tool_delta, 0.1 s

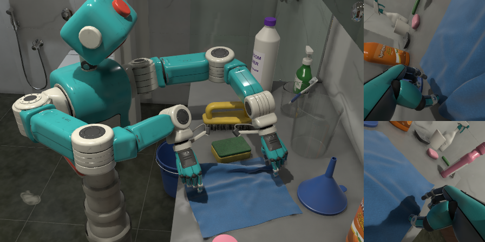R 38 613 608, 15 99 4, 27 0 -96, 21, tips 10 9 82, 10 52 83, 4 29 49, -6 27 43, -14 26 39. L 226 614 662, 15 99 5, -29 0 96, 21, tips 10 -10 82, 10 -52 82, 4 -29 49, -6 -27 43, -14 -26 39. Camera 654, 0 58 82, 100 -1 0

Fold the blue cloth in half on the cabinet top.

R499506514500500498501i500500500m500500500r500500500l500500500 L497488513499500497499t500500500i500500500m500500499r500500500l500500500
